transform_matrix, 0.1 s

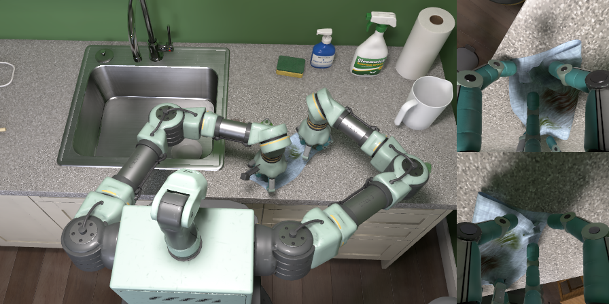R 464 -321 937, 0 0 -100, -78 -62 0, 43, tips 0 -30 147, 25 14 146, -25 14 146. L 355 -190 939, 0 0 -100, 39 92 0, 46, tips 0 31 147, 27 -15 147, -27 -15 146. Camera -235 -117 2169, 48 4 -88, 4 -100 -2
right matrix: 0.620 -0.785 0.001 0.464 -0.785 -0.620 -0.002 -0.321 0.002 0.001 -1.000 0.937; gripper: 0.043; thumb: 0.000 -0.030 0.147; index: 0.025 0.014 0.146; middle: -0.025 0.014 0.146
left matrix: -0.922 0.387 0.000 0.355 0.387 0.922 0.000 -0.190 0.000 0.000 -1.000 0.939; gripper: 0.046; thumb: 0.000 0.031 0.147; index: 0.027 -0.015 0.147; middle: -0.027 -0.015 0.146

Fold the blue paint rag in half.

right matrix: 0.620 -0.785 0.001 0.460 -0.785 -0.620 -0.002 -0.316 0.002 0.001 -1.000 0.964; thumb: 0.000 -0.029 0.147
left matrix: -0.922 0.387 0.000 0.354 0.387 0.922 0.000 -0.179 0.000 0.000 -1.000 0.978; middle: -0.028 -0.016 0.147
